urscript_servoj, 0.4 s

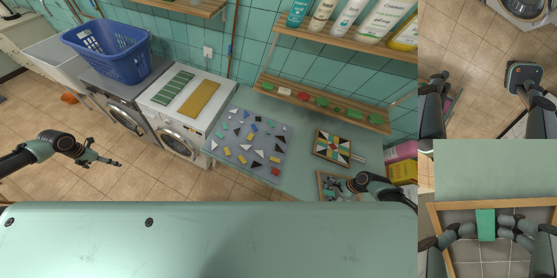R joints -27 59 69 71 -54 -9, 242 -633 16, 0 0 -100, 97 -23 0, 34, tips 0 -28 129, 12 24 130, -12 23 130. L joints -29 79 103 73 -64 104, 345 511 157, 0 0 -100, 0 -100 0, 126, tips 0 75 145, 12 -74 147, -12 -74 147. Torso joints 856. Base. Camera 118 0 801, 50 0 -87, 0 -100 0
servoj([-0.4693, 1.0270, 1.2046, 1.2310, -0.9439, -0.1573]) # right
rq_move(186) # right
set_thumb([0.000, -0.028, 0.129]) # right
set_index([0.012, 0.024, 0.130]) # right
set_middle([-0.012, 0.023, 0.130]) # right
servoj([-0.5129, 1.3862, 1.7981, 1.2713, -1.1137, 1.8187]) # left
rq_move(0) # left
set_thumb([0.000, 0.075, 0.145]) # left
set_index([0.012, -0.074, 0.147]) # left
set_middle([-0.012, -0.074, 0.147]) # left
set_torso([0.856])
set_base([0.000, 0.000, 0.0000])

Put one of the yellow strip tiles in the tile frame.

servoj([-0.4748, 1.0347, 1.2116, 1.2365, -0.9438, -0.1517]) # right
rq_move(183) # right
set_thumb([0.000, -0.027, 0.129]) # right
set_index([0.012, 0.026, 0.131]) # right
set_middle([-0.012, 0.026, 0.130]) # right
set_base([0.000, 0.000, -0.0001])
